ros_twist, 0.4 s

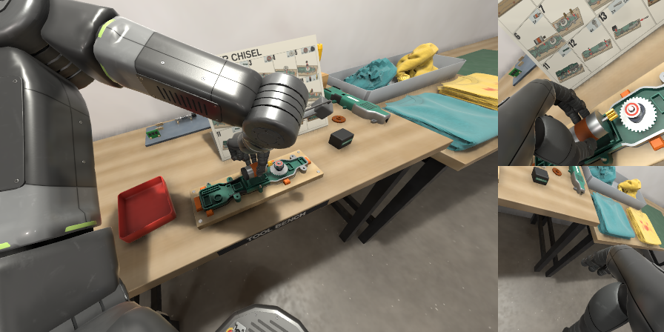R 332 -336 204, 0 0 -100, 97 26 0, 96, tips 15 -12 123, 21 106 124, 4 106 125, -13 107 122, -28 104 102. L 424 193 75, -3 3 -100, -60 -80 0, 26, tips 16 -27 124, 24 -68 125, 7 -68 125, -10 -43 56, -22 -42 51. Base. Head 29 35. Camera 169 41 379, 59 39 -71, 47 -88 -10

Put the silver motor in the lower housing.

right_twist: {linear: {x: 0.000, y: 0.000, z: 0.000}, angular: {x: 0.00, y: 0.00, z: 0.00}}
right_gripper: {position: 0.096}
right_thumb: {thumb_x: 0.000, thumb_y: 0.000, thumb_z: 0.000}
right_index: {index_x: 0.000, index_y: 0.000, index_z: 0.000}
right_middle: {middle_x: 0.000, middle_y: 0.000, middle_z: 0.000}
right_ring: {ring_x: 0.000, ring_y: 0.000, ring_z: 0.000}
right_little: {little_x: 0.000, little_y: 0.000, little_z: 0.000}
left_twist: {linear: {x: -0.001, y: 0.004, z: -0.001}, angular: {x: 0.00, y: 0.00, z: 0.00}}
left_gripper: {position: 0.011}
left_thumb: {thumb_x: 0.000, thumb_y: 0.000, thumb_z: 0.000}
left_index: {index_x: 0.000, index_y: 0.000, index_z: 0.000}
left_middle: {middle_x: 0.000, middle_y: 0.000, middle_z: 0.000}
left_ring: {ring_x: 0.000, ring_y: 0.000, ring_z: 0.000}
left_little: {little_x: 0.000, little_y: 0.000, little_z: 0.000}
cmd_vel: {linear: {x: 0.000, y: 0.000}, angular: {z: 0.000}}
head: {pan: 0.00, tilt: 0.00}
